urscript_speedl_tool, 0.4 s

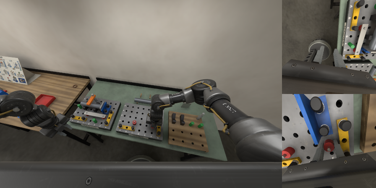R 94 735 272, 0 100 0, 98 0 -19, 31. L -449 584 184, 0 100 0, 42 0 91, 32. Base. Head 0 51. Camera 811, 0 78 63, 100 0 0

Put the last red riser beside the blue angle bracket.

speedl(in_tool([0.000, 0.000, 0.025, 0.00, 0.00, 0.00]), a=5) # right
rq_move(213) # right
speedl(in_tool([0.000, 0.000, 0.000, 0.00, 0.00, 0.00]), a=5) # left
rq_move(181) # left
set_base([0.000, 0.000, 0.000])
set_head([0.00, 0.00])
